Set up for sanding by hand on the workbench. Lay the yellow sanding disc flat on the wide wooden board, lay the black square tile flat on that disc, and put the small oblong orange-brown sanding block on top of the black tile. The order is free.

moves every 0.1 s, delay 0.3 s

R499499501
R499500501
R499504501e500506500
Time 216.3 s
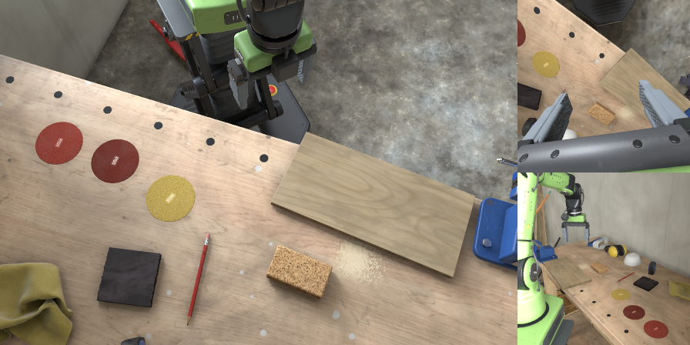C568 R502660353498600501589501545094e492578414

R499510501e500512500
R499516501e500518500
R499519500e500520500
R499523501e500522499
R499525501e501523499
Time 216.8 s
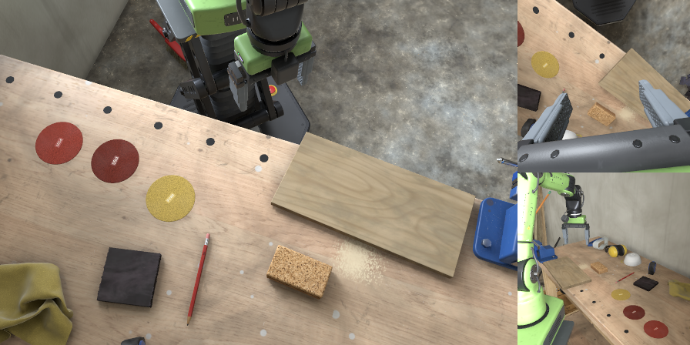C568 R502664353498600501589501545094e493582414

R499522501e501522499
R499519501e500521500
R499518501e500521500
R499519501e500521500
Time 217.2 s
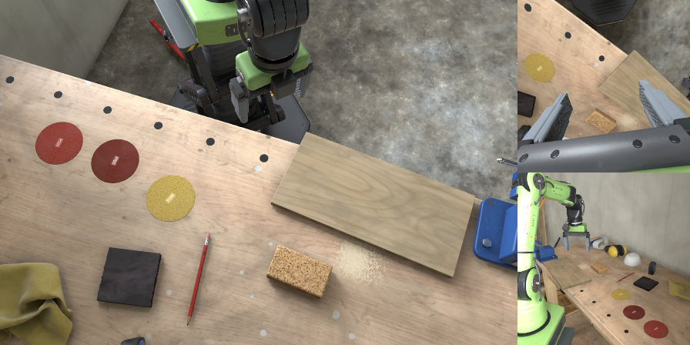C568 R502675353498600501589501545094e493592413

R499518500e500521500
R499519500e500521500
R499521501e500521500
R499519501e500521500
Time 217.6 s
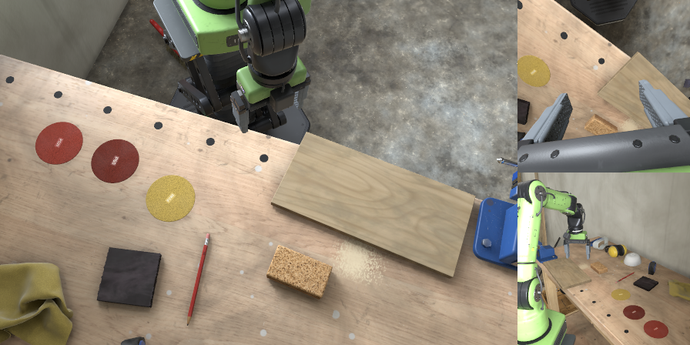C568 R503683353498600501589501545094e493601413

R499519501e500521500
R499520501e500521500
R499520501e500521500
R499519500e500521500
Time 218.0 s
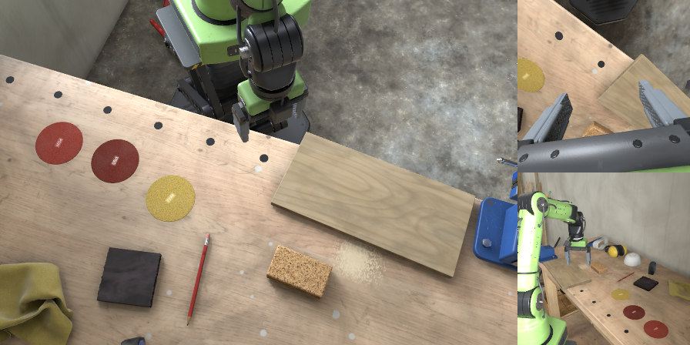C568 R502692353498600501589501545094e493610413

R499520500e500521499
R499519501e500520500
R499518501e500520500
R499518501e500520500
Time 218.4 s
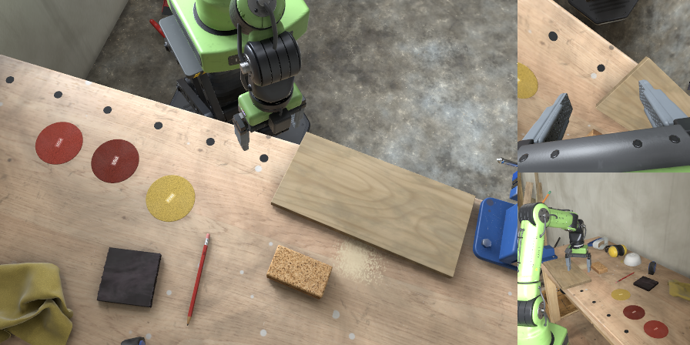C568 R502701353498600501589501545094e493619413

R499520501e500521500
R500518501e500521500
R500514500e499520502
R499508500e499514501
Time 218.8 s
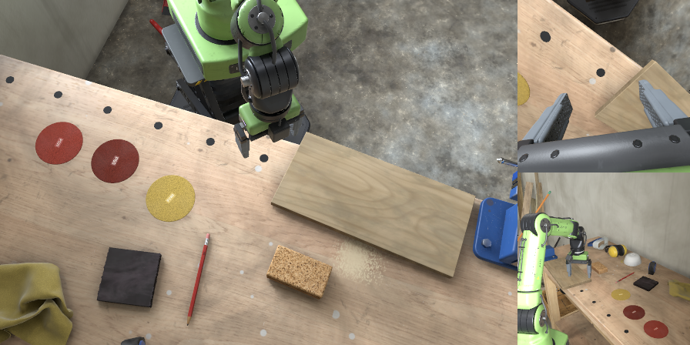C568 R502710353498600501589501545094e493628413

hold
hold
hold
hold
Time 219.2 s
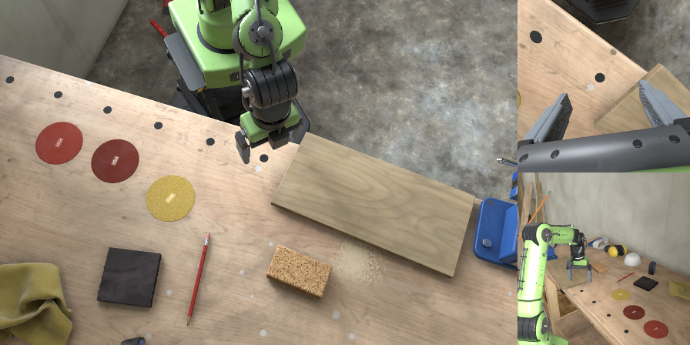C568 R502715353498600501589501545094e492634414

hold
R493501498500503500496
R486502495500506500489
R478503490500510500500
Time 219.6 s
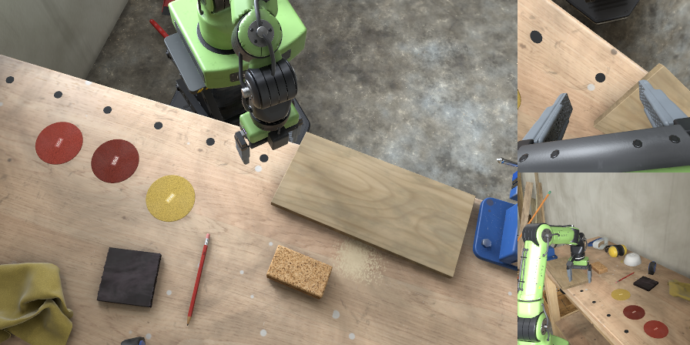C568 R502715353498600501589501545094e492633414

R472503487500513500479
R466504486500515500500
R463505485499516500490
R462505483499517500500
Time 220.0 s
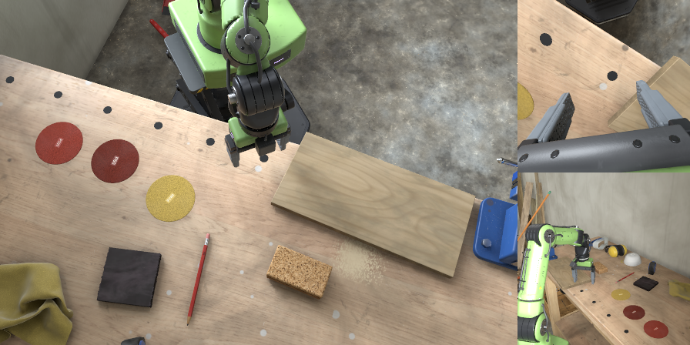C568 R494716348498600501594501533073e490635410

R463505483500517500491
R463505483500517500500
R463505484500517500490
R463505484499518500500
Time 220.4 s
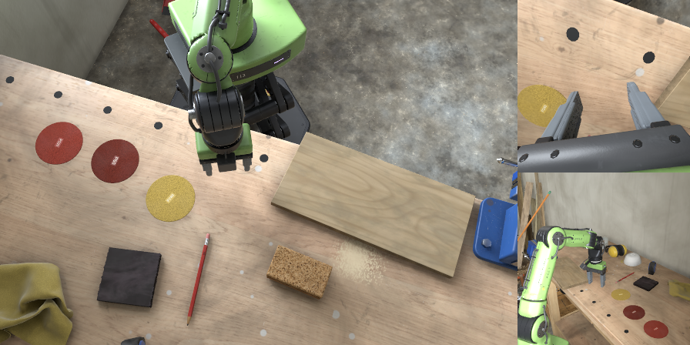C568 R478719341499600501600501509054e483638403

R463506483499517500496
R467508485499515500500
R472511487500512500500
R479512490500508500500
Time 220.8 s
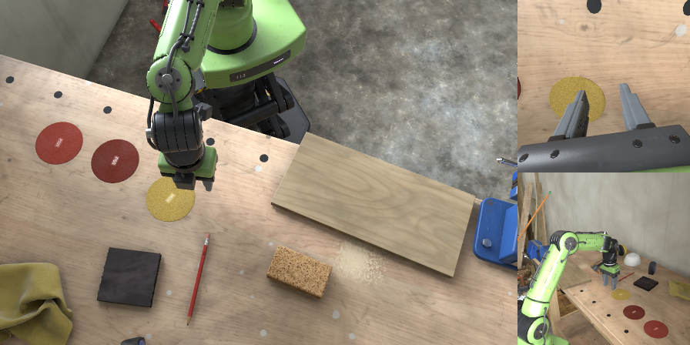C568 R461721334499600502599501483040e474644396

R486511494499505500500
R493506498
hold
R500498501500500500500
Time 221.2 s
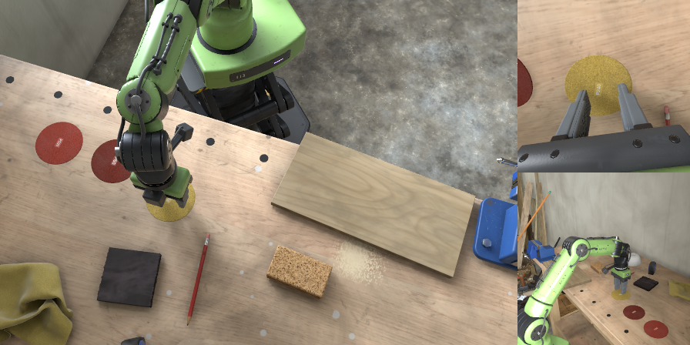C568 R452727329500600502595501470040e468649391

R500498500
hold
hold
hold
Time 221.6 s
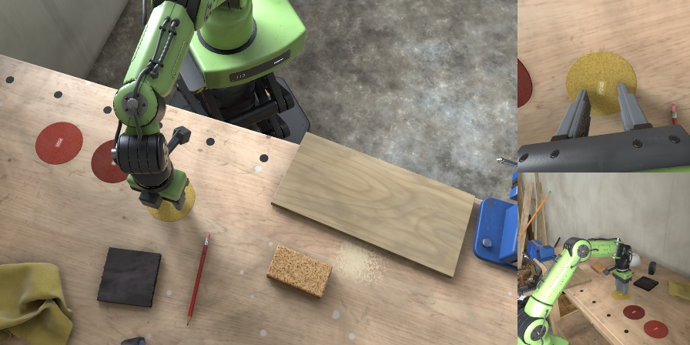C568 R451727329500600502595501469040e467650390

hold
R500498502
hold
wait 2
R500500501
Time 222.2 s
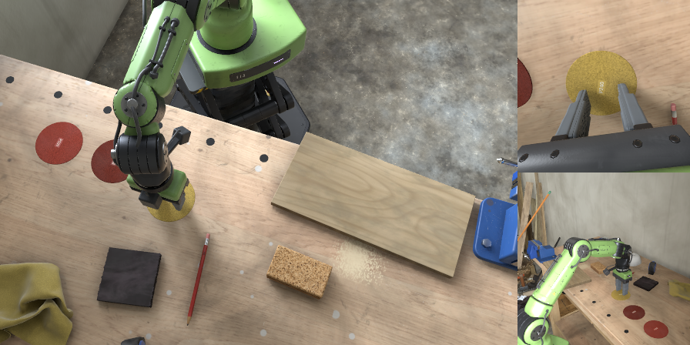C568 R451727329500600502595501469040e468650390

R500502501
R500503501
R499503501
R499503501
hold
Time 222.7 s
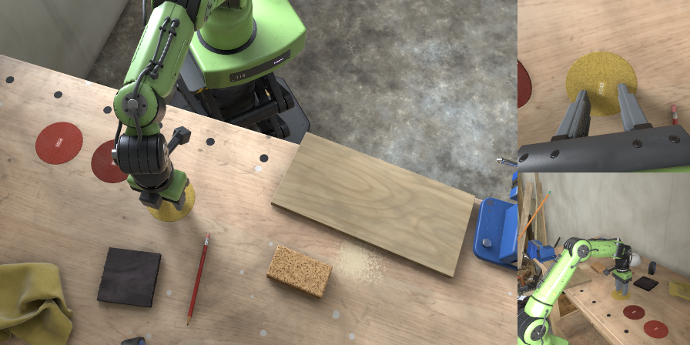C568 R451728329500600502595501469040e468650390

R500501501
R500501501
R500501501
R500499501
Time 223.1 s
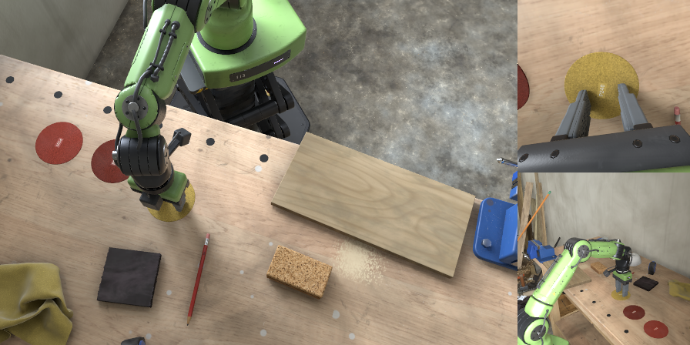C568 R451729329500600502595501469040e468650390

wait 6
R500500502
R502501502
R503501504
R505501505
R507501506
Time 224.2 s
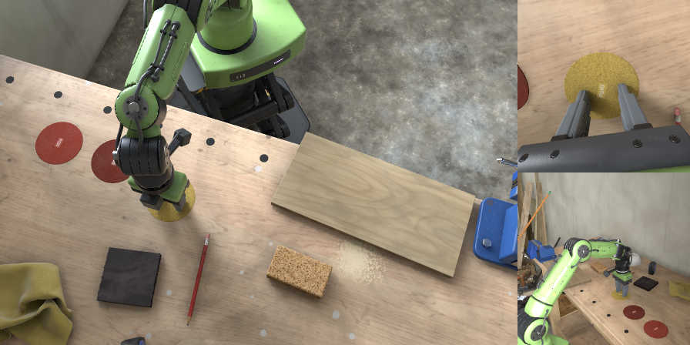C568 R451729329499600501595501469040e468650390

R508501506
R508501506
R507501506
hold
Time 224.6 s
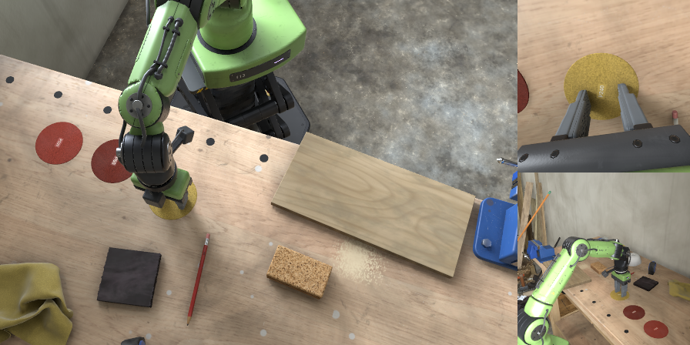C568 R453729331499600501595501469040e470648391

hold
hold
R501501502
R504501503
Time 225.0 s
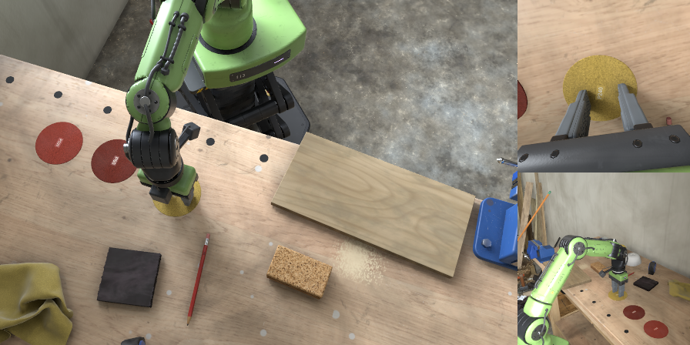C568 R455729332499600501595501469040e471647392

R507501505
R509501508
R512501510
R514501511
R515500511
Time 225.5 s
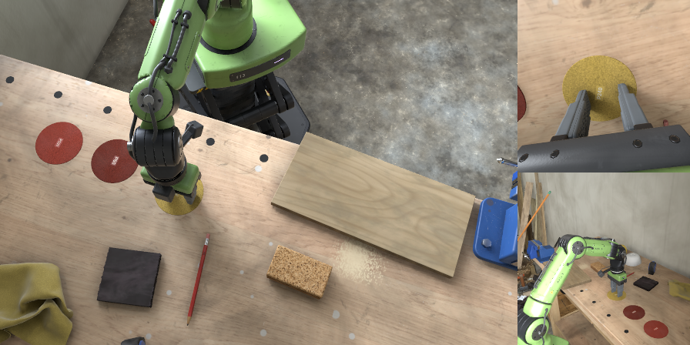C568 R457729334499600501595501469040e473646393

R516500512
R515501511
R515500512
R515500511
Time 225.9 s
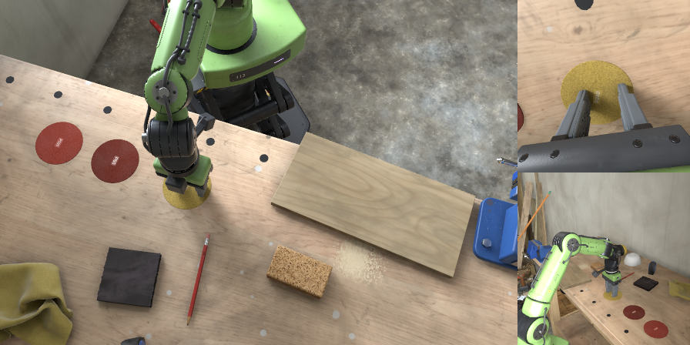C568 R463729338499600501595501469040e476643397

R515500512
R515500511
R515500511
R515500511
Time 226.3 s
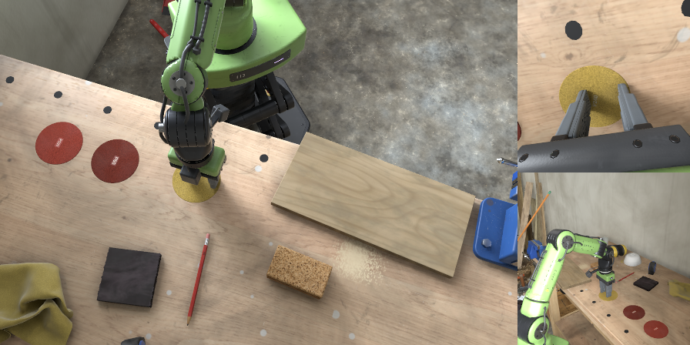C568 R469729343499600501595501469040e480640400

R515500512
R515500511
R514500511
R514500511
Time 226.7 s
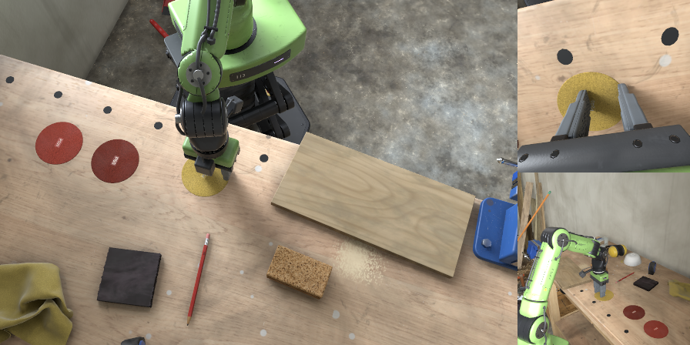C568 R476729347499600501595501469040e483637404

R515501511
R515500511
R515500512
R515501512
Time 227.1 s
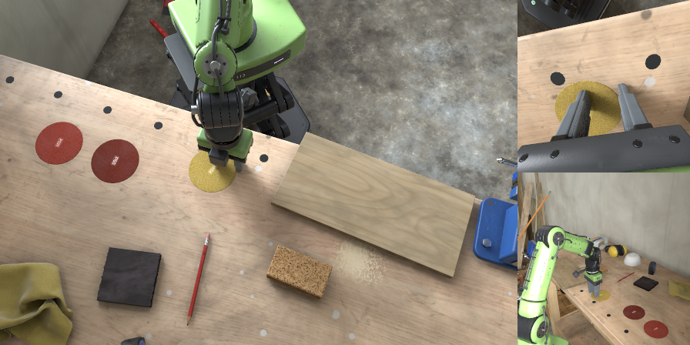C568 R482729351499600501595501469040e485636407

R514500511
R515500511
R515500511
R514500511
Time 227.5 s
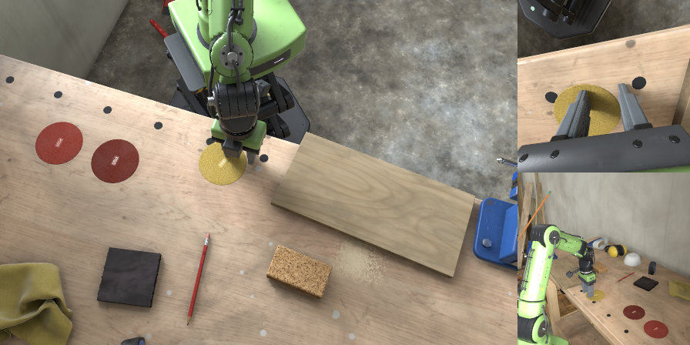C568 R488729356499600501595501469040e487634411

R512500510
R511500509
R509500507
R506500505
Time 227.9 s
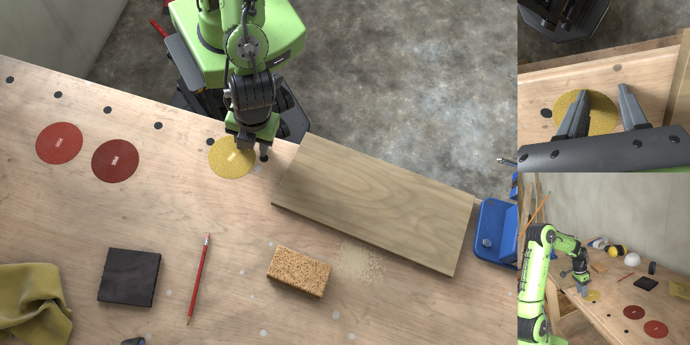C568 R494729360499600502595501469040e489633414

hold
R500500501
hold
hold
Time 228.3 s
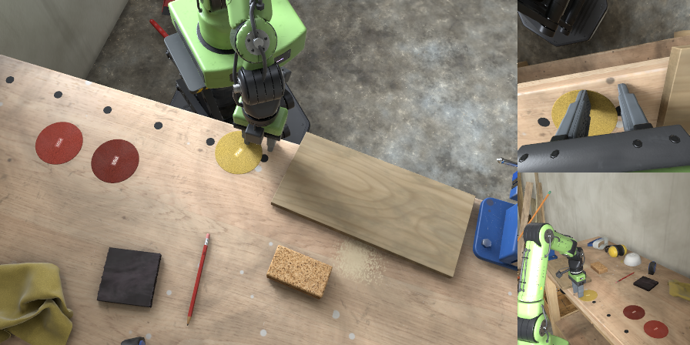C568 R497729362499600502595501469040e489632415

R499497501
R499494500
R495493498
R491494495
R487497493
R485499492
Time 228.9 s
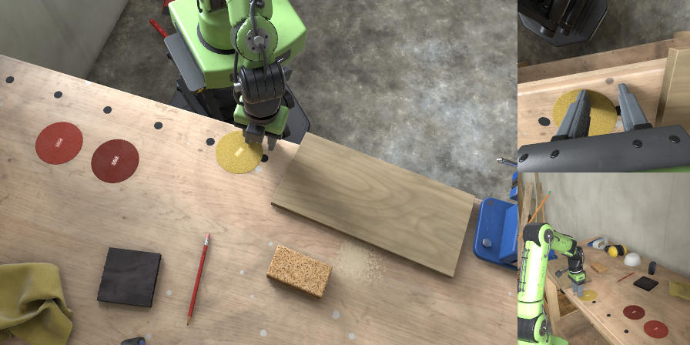C568 R497728362499600502595501469040e489632416

R484500491
R484500491
R485500492
R487500493
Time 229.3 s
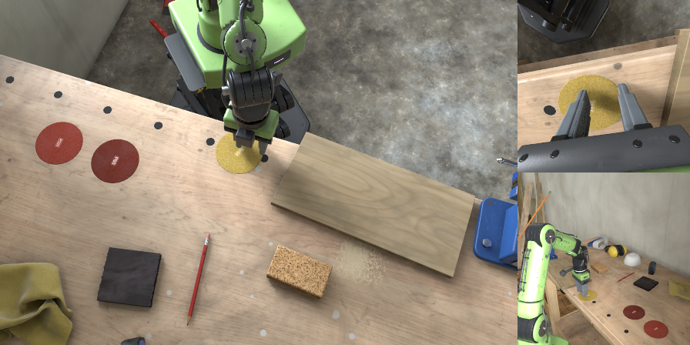C568 R491727358500600502595501469040e487633413

R490501496
R493502498
R496501499
hold
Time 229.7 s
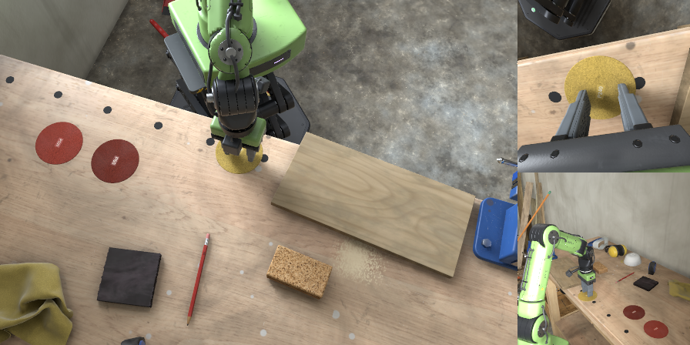C568 R486728355500600502595501469040e486634411

hold
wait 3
R499499500
hold
hold
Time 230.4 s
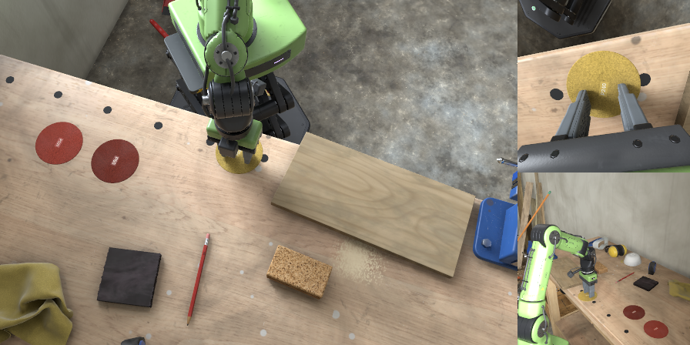C568 R485729355499600502595501469040e485634410

hold
R499500501
R499501501
R499501500
R499501500
R499502501
R499503501
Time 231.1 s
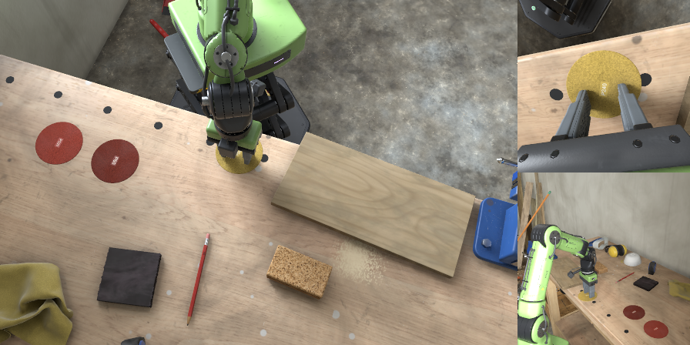C568 R485729355499600502595501469040e485634410

R499499501
hold
hold
hold
hold
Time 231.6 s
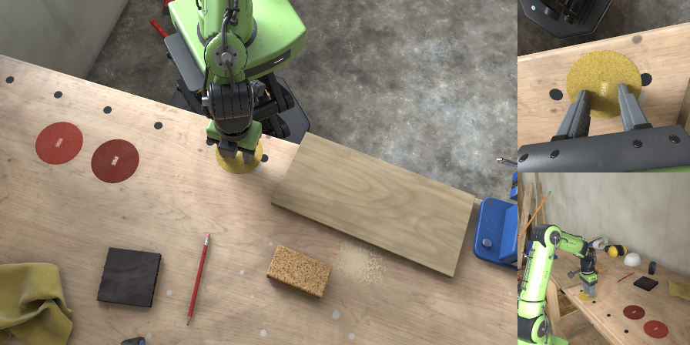C568 R485729354499600502595501469040e485634410

hold
R500499501
R501501502
R503502502
R505503504
R507503505500500499500
R508503507
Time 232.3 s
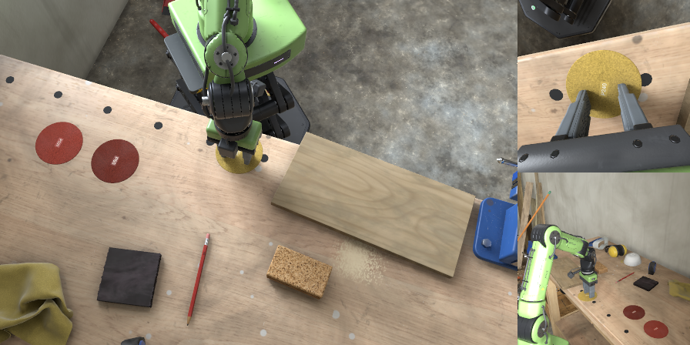C568 R485729355499600501595501469040e486634410

R509503507
R509503507
R509502507
R509502507
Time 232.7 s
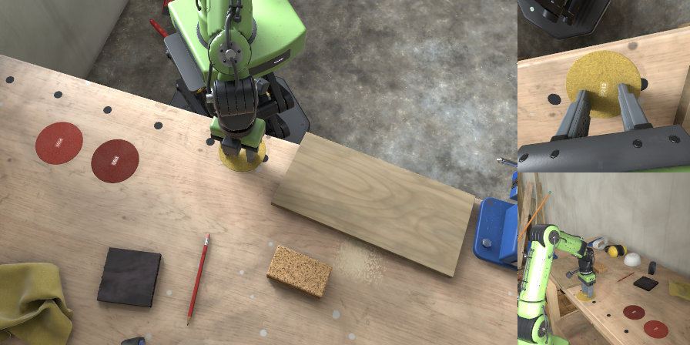C568 R487729356499600501595501469040e486634411

R509503507
R509503507
R509502507
R508502506
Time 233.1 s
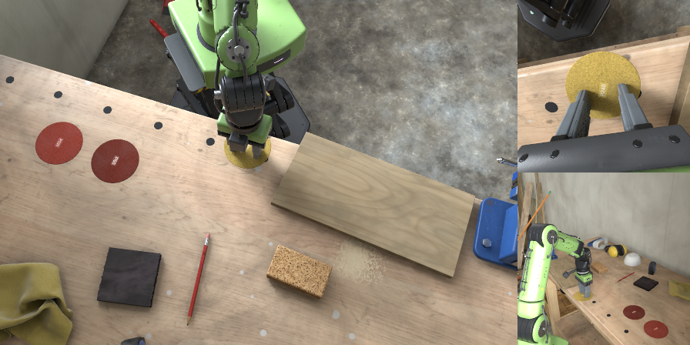C568 R490729358499600501595501469040e487633413

R507502505
R506502504
R504503504
hold
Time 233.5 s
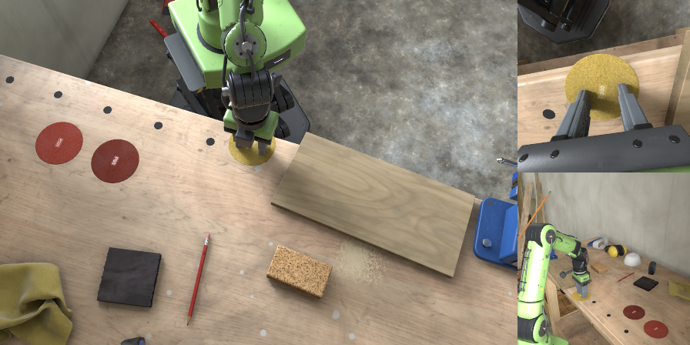C568 R493729360499600501595501469040e488632414

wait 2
R502502502
R502502503
R503502503
R503502504
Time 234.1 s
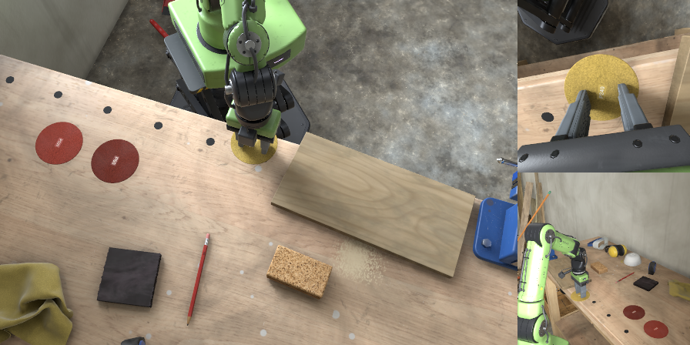C568 R494729361499600501595501469040e488632414

R504502505
R504503505
R503502504
R503502504
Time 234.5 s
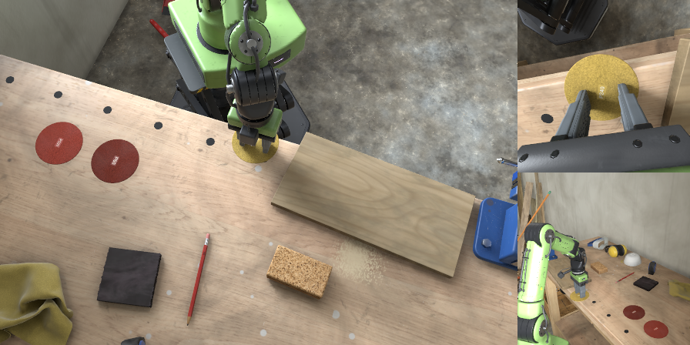C568 R495729361499600501595501469040e488632415

hold
hold
hold
R500497501500500500500
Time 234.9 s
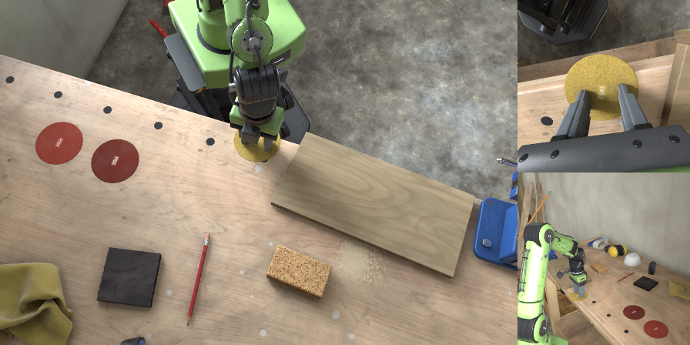C568 R496729362500600501595501469040e488632415

R500495502
R500493501
R499492501
R499494500
hold
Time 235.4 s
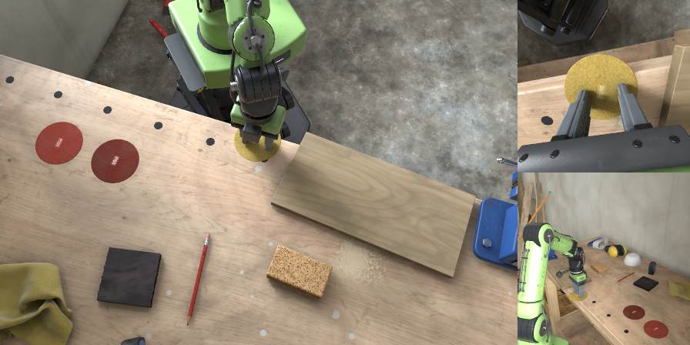C568 R496728362499600501595501469040e488631416

hold
hold
R496491500
R493484498500500499503
